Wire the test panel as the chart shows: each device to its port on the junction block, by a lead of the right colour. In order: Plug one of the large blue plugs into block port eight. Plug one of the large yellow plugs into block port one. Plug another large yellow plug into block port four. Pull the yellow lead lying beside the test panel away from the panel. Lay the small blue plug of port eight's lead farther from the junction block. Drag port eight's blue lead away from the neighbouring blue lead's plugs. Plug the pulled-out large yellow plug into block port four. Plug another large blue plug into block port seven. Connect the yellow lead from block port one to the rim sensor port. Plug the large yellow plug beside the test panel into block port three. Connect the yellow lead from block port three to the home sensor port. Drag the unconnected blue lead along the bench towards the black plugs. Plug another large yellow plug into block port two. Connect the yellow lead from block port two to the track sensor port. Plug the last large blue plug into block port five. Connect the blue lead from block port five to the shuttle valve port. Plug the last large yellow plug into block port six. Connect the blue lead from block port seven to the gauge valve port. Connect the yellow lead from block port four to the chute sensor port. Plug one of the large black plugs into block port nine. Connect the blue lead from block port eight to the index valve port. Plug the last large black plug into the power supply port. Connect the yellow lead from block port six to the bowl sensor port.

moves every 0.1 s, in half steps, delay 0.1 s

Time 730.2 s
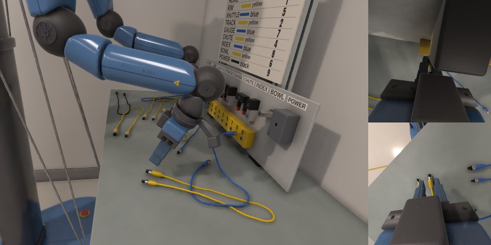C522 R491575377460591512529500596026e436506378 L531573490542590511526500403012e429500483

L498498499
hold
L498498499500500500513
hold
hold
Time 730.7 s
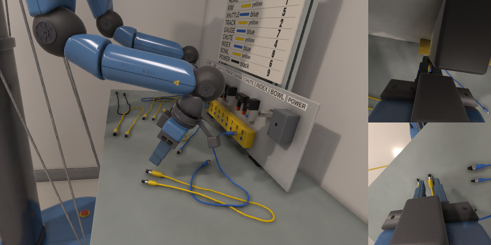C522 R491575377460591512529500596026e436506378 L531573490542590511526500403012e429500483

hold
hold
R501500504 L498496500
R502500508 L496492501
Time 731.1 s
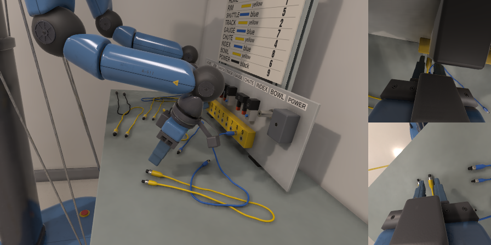C522 R491575377460591512529500596026e436506378 L530572490542590511526500403025e428500483

R502500508 L489478498
L480466494
R500500500500498500500 L463468490
R499500496 L445476486
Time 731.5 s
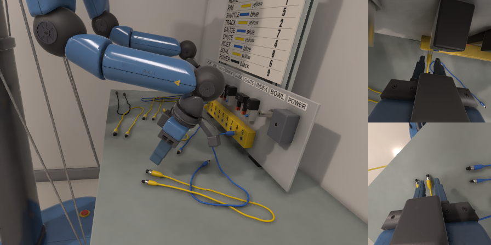C522 R491575378460591512529500596026e437506378 L527567489542590511526500403025e425502483

L437486484
L441494485
L458500489
L480502494
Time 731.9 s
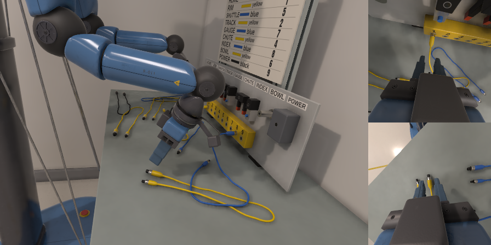C522 R491575378459591512528500596026e437506378 L515564485542590511526500403025e412505482

L494502499
hold
hold
hold
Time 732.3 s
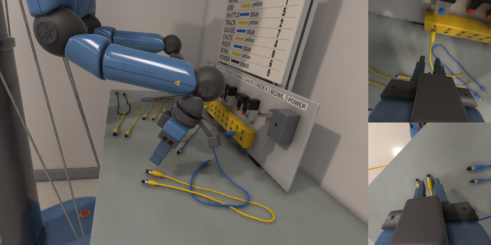C522 R491575378459591512528500596026e437506378 L513565485542590511526500403025e409506482

R499498502 L494498501
L486500503
L465500508
R500498502500502500500 L444500513
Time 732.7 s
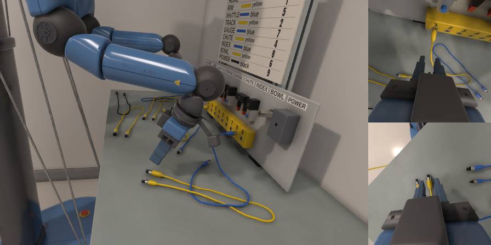C522 R491575378459591512528500596026e437506378 L510565486542590511526500403025e405506482

R498498500 L426500517
R497498497 L417500521
R497498495 L413500522
R499500494 L416500519
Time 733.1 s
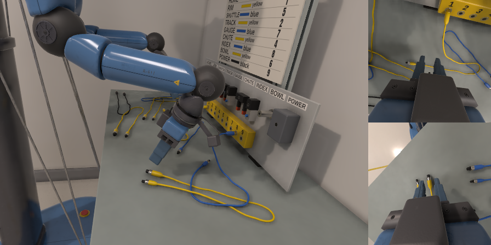C522 R491575378459591512529500596026e436506378 L494565489542590511526500403025e392507483

L424500518
R501500498 L436500517
L460500511
L481500505
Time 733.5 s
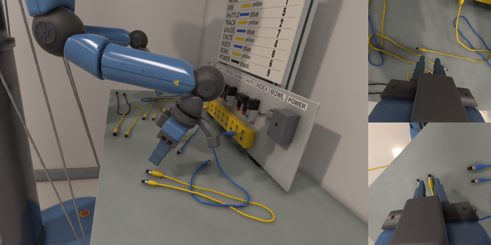C522 R491575377460591512529500596026e436506378 L478565493542590511526500403025e374504481

L494500501
hold
hold
R500510500 L503500505
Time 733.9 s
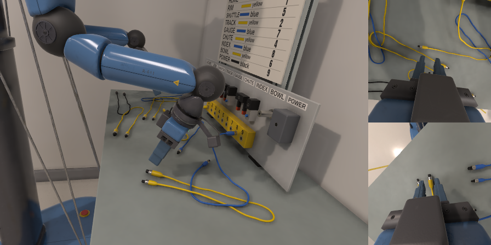C522 R491575377459591512529500596026e436506378 L477565493542590511526500403025e373504481

R500524500500498500503 L507502513
R500540500 L522504532
R502550500 L538504551
R502540500 L550504566
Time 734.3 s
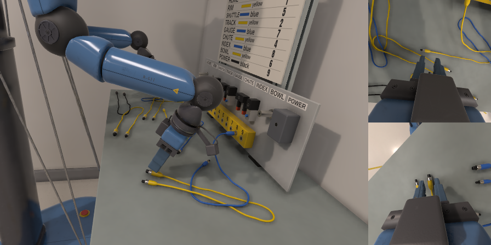C522 R491582377459590512528500596026e438505378 L481565498542590511526500403025e376505480

R502522501500500500474 L555506576
R502508501 L555506580
R500502500 L555506580
L555504578500498502500
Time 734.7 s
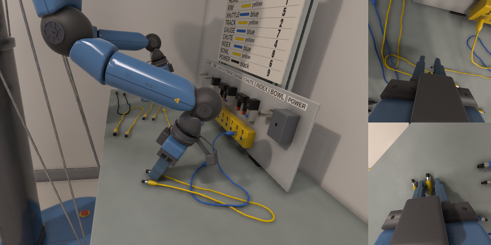C522 R491586377459590512528500596027e441505377 L493567515542590510526499403025e391506481

L553504576
L549504571
L546504567
L546506565
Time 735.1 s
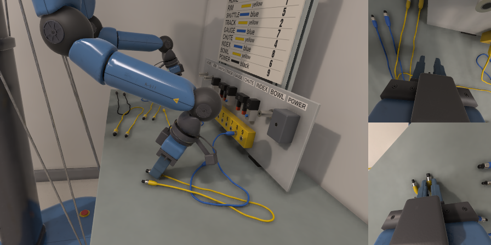C522 R491586377459590512528500596013e440505377 L504568532541591511526500404025e407506489

L546508563
R500496500 L537512553
R500490500 L528516543
R500476500500502500500 L519518528
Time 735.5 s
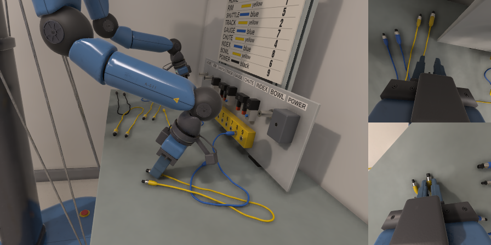C522 R491586377459590512528500596013e440505377 L513571544541591511526500404025e420502497

R500462502500506500500 L512518516
R502460510500514500500 L506514507
R504464516500524500500 L501508504
R505472521500530500500 L500504502
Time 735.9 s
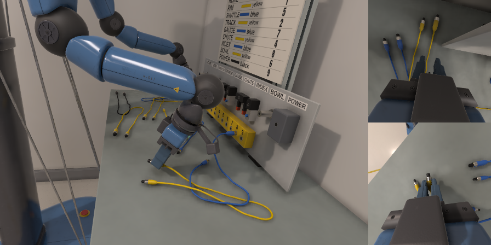C522 R492577379461591516538500592013e437506378 L515575548541591511526500404025e426499501

R508476525500534502500
R511482530500536502500
R514486534500538500500
R513490538500536500500
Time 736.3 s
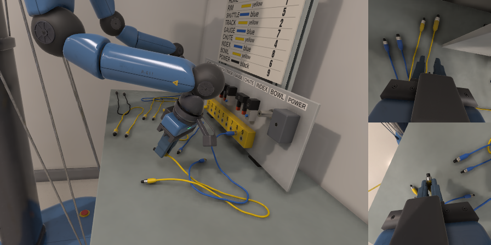C522 R494573386466591526562501578013e435506378 L515575548541591511526500404025e426499501

R516490542502536500500
R517492545502536500500
R517492545500536500500
R519494547500538500500
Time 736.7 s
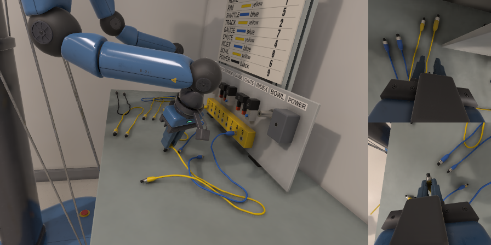C522 R497572394473590533579501561013e434506378 L515575548541591511526500404025e426499501

R519494547502538500500
R519494547502536500500
R519492547500536500500
R519492547500536500500
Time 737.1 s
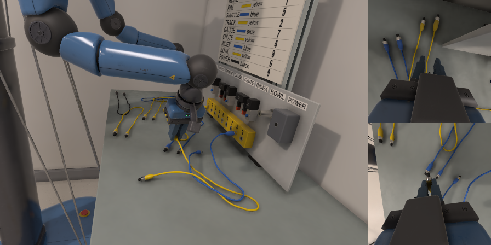C522 R501571405484590540593501537013e432506379 L515575548541591511526500404025e426499501

R519494545501536498500
R517494545502536500500
R517492545500538500500
R519492545500538500500
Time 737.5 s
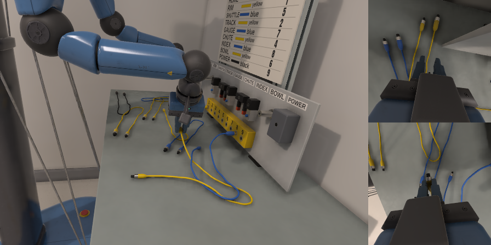C522 R505569415495590543600501510013e429506379 L515575548541591511526500404025e426499501

R519494545502536500500
R519494545502536500500
R518494543500536498500
R520494543500536498500
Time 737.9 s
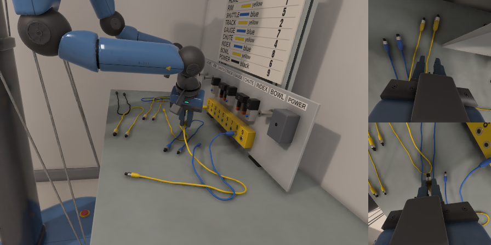C522 R509568425508590542598500481013e428507380 L515575548541591511526500404025e426499501

R520496543502536500500
R520498541502536500500
R520500541500536500500
R520500541500538500500
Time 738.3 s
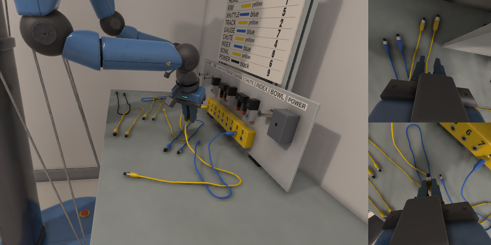C522 R514568434519590539589500455013e428506381 L515575548541591511526500404025e426499501

R521502538500538500500
R521504538500536500500
R521504538502536500500
R521506536502536500500
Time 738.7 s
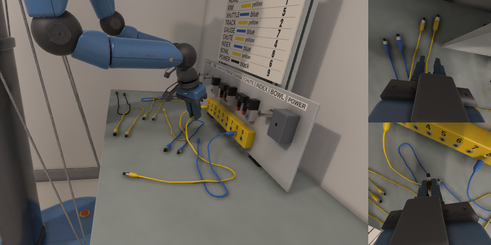C522 R518568443529590532573500432013e432506384 L515575548541591511526500404025e426499501

R521506536500536500500
R521506536500538500500
R521506538500538500500
R521506536500536500500
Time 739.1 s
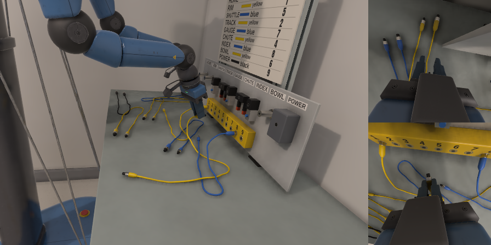C522 R524570452538590521548500413013e439504391 L515575548541591511526500404025e426499501

R520506534500534500500
R521508530500530500500
R524508525500522500500
R526508516500512500500
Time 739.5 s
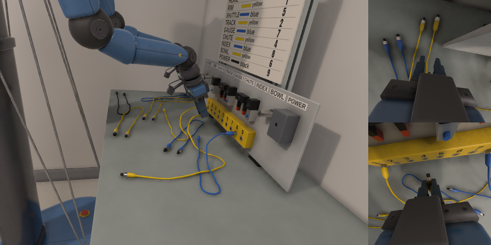C522 R528572458541590513529500404013e445502397 L515575548541591511526500404025e426499501

R527506510
R524502507
R520500506
R517500504
